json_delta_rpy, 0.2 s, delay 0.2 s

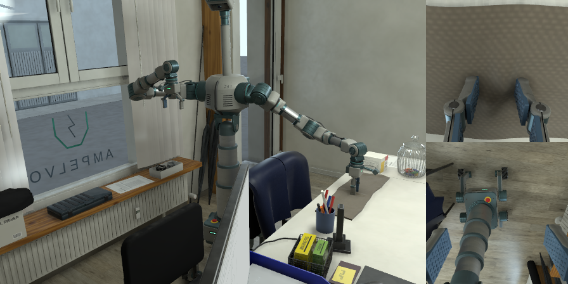R 361 -130 1174, 0 0 -100, 0 -100 0, 96. L 87 770 758, -1 0 -100, 99 -14 -1, 39. Base. Camera 1949 1033 1539, -83 -48 -27, -49 87 -4

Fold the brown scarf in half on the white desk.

{"left": {"position": {"x": 2.1, "y": -0.2, "z": 0.6}, "rotation": {"roll": 0.1, "pitch": 0.1, "yaw": 0.0}, "grip": 0.21}}
